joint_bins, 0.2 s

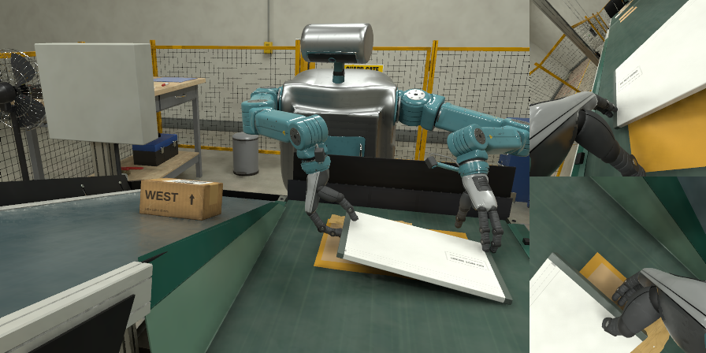R joints 107 -4 -86 40 98 -79 135, 665 79 57, 5 81 -59, 2 -59 -81, 34, tips 15 23 124, 21 72 125, 4 72 125. L joints 78 68 -60 114 49 -81 66, 571 365 21, -1 -2 -100, -93 -38 1, 96, tips 15 12 123, 21 -107 124, 4 -106 126. Torso joints 146. Camera 1557 129 462, -92 -24 -32, -26 97 0

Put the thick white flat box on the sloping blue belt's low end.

119 136 136 143 128 150 140 68 128 132 128 128 121 128 128 121 128 128 128 128 128 128 128 128 255 128 128 128 127 129 129 128 128 128 128
